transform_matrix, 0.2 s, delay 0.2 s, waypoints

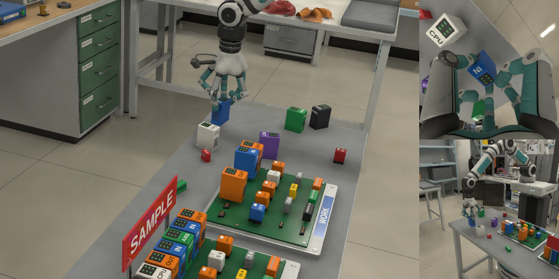R 676 -41 84, 0 0 -100, -21 -98 0, 41, tips 0 -49 147, 26 -9 109, 10 15 147, -11 16 147, -25 -8 108. Base. Camera 300 1332 685, 25 -85 -46, -94 -32 8
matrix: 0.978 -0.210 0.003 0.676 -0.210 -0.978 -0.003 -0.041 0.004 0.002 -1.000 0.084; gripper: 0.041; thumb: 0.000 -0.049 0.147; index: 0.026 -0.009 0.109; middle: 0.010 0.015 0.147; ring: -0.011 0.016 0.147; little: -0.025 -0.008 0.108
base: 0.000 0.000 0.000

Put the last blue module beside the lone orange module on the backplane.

matrix: 0.971 0.237 0.002 0.626 0.237 -0.971 0.001 0.019 0.002 -0.001 -1.000 0.132; gripper: 0.026; thumb: 0.000 -0.042 0.146; middle: 0.009 0.012 0.146; ring: -0.009 0.012 0.145; little: -0.026 -0.008 0.109
base: 0.000 0.000 -0.001
